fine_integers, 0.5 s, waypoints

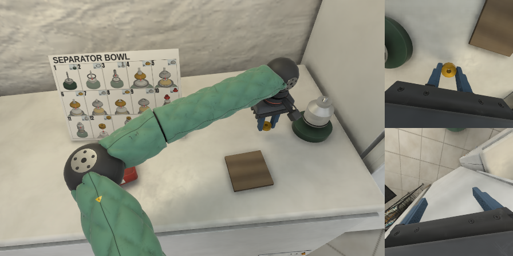R 692 -262 238, 0 0 -100, 0 100 0, 110. L 794 270 54, -1 0 -100, -43 90 0, 32. Camera 285 348 662, 59 21 -78, 24 -97 -8
69241,-26159,23840,-2,-31394,16,11000,79374,26992,5414,6978,-30580,-59,3221

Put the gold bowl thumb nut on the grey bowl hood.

69222,-26130,23857,2,-31403,-6,11000,79670,26110,9174,8340,-30318,-47,0
